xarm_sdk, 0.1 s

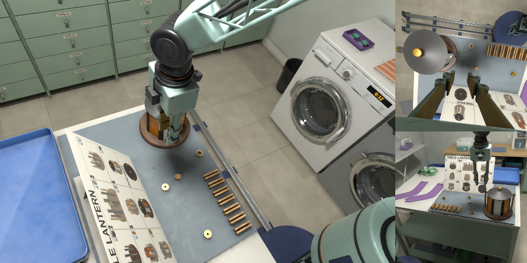R 486 -622 1016, 0 -1 -100, 0 100 -1, 42. Camera 712 -229 1686, -38 -43 -82, -87 48 15
arm.set_servo_cartesian([485.7, -622.4, 1016.2, -179.5, -0.1, 179.9])
arm.set_gripper_position(205)

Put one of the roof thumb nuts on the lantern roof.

arm.set_servo_cartesian([507.7, -574.0, 980.3, -180.3, 0.1, 180.0])
